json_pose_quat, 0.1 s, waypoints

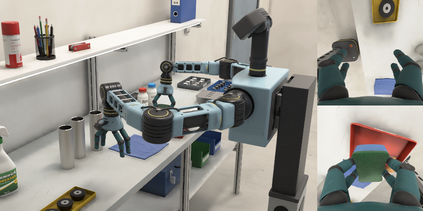R 593 -300 116, 0 18 -98, -91 -41 -8, 45, tips 18 -29 132, 19 32 131, -19 31 132, -19 -31 131. L 491 319 171, 0 0 -100, 100 -9 0, 103, tips 19 60 131, 19 -60 131, -19 -60 131, -19 60 131. Camera -334 1536 839, 44 -84 -32, -89 -46 1
{"right": {"position": [0.593, -0.300, 0.116], "rotation": [0.075, -0.839, 0.536, 0.046], "gripper": 0.045, "thumb": [0.018, -0.029, 0.132], "index": [0.019, 0.032, 0.131], "middle": [-0.019, 0.031, 0.132], "ring": [-0.019, -0.031, 0.131]}, "left": {"position": [0.491, 0.319, 0.171], "rotation": [0.001, 0.738, 0.674, 0.002], "gripper": 0.103, "thumb": [0.019, 0.060, 0.131], "index": [0.019, -0.060, 0.131], "middle": [-0.019, -0.060, 0.131], "ring": [-0.019, 0.060, 0.131]}}

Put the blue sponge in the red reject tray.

{"right": {"position": [0.593, -0.300, 0.053], "gripper": 0.028, "thumb": [0.019, -0.025, 0.131], "index": [0.019, 0.026, 0.131], "middle": [-0.019, 0.025, 0.131], "ring": [-0.019, -0.025, 0.130]}, "left": {"position": [0.491, 0.319, 0.170], "index": [0.019, -0.061, 0.131], "middle": [-0.019, -0.061, 0.131], "ring": [-0.019, 0.061, 0.131]}}
